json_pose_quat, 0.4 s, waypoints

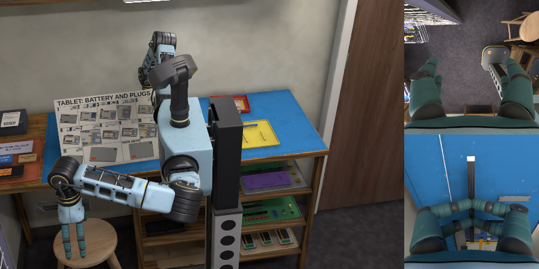R 123 -658 869, 0 0 -100, -2 100 0, 0, tips 19 -6 108, 19 6 108, -19 7 108, -19 -6 109. L 387 409 1190, 0 0 -100, 0 -100 0, 112, tips 19 66 131, 19 -66 131, -19 -66 131, -19 66 131. Base. Camera 207 1409 2227, -13 -80 -59, -99 16 1
{"right": {"position": [0.123, -0.658, 0.869], "rotation": [0.000, 0.012, -1.000, -0.001], "gripper": 0.000, "thumb": [0.019, -0.006, 0.108], "index": [0.019, 0.006, 0.108], "middle": [-0.019, 0.007, 0.108], "ring": [-0.019, -0.006, 0.109]}, "left": {"position": [0.387, 0.409, 1.190], "rotation": [0.000, 1.000, 0.000, -0.001], "gripper": 0.112, "thumb": [0.019, 0.066, 0.131], "index": [0.019, -0.066, 0.131], "middle": [-0.019, -0.066, 0.131], "ring": [-0.019, 0.066, 0.131]}, "base": [0.000, 0.000, 0.000]}

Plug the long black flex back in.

{"right": {"position": [0.255, -0.646, 0.870], "rotation": [-0.001, 0.012, -1.000, -0.001], "thumb": [0.019, -0.004, 0.107], "index": [0.019, 0.002, 0.106], "middle": [-0.019, 0.002, 0.105], "ring": [-0.019, -0.002, 0.106]}, "left": {"position": [0.388, 0.409, 1.189]}}
